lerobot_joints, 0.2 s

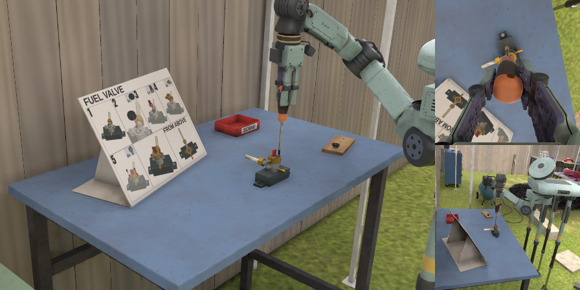R joints 23 114 -57 99 -58 115 -164, 560 222 243, 0 0 -100, -96 27 0, 32. Torso joints 585. Base. Camera -384 1311 631, 70 -63 -35, -66 -75 3
{"j1.pos": 22.7, "j2.pos": 114.1, "j3.pos": -57.2, "j4.pos": 98.8, "j5.pos": -58.1, "j6.pos": 115.1, "j7.pos": -163.7, "grip.pos": 27, "t1.pos": 585.2, "forward.pos": 0.0, "left.pos": 0.0, "turn_left.pos": 0.0}

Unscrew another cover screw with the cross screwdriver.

{"j1.pos": 22.7, "j2.pos": 114.4, "j3.pos": -57.1, "j4.pos": 98.5, "j5.pos": -58.0, "j6.pos": 115.2, "j7.pos": -163.4, "grip.pos": 0, "t1.pos": 585.2, "forward.pos": -0.1, "left.pos": 0.0, "turn_left.pos": 0.0}
